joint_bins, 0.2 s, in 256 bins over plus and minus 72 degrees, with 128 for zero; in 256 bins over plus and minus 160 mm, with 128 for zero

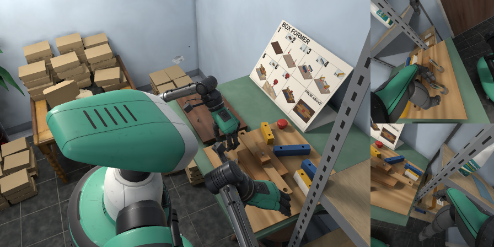R joints 115 53 -68 142 81 -103 85, 381 -104 1005, 0 0 -100, 100 0 0, 96, tips 15 -12 123, 21 106 124, 4 106 125, -13 107 122, -28 104 102. L joints 16 60 14 136 92 -88 -19, 384 224 896, -1 0 -100, -47 88 1, 42, tips 15 -18 124, 24 -75 125, 6 -76 125, -10 -40 66, -21 -39 60. Torso joints 155. Base. Camera 165 -477 1743, 9 70 -71, 98 -20 -8

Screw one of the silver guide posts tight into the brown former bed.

128 128 128 128 128 128 128 255 128 128 128 128 128 128 128 128 128 128 128 128 128 128 128 121 124 127 128 123 131 121 103 128 127 129 128 127 129 128 129 129 128 128 128 128 128 128 128 128 128 128
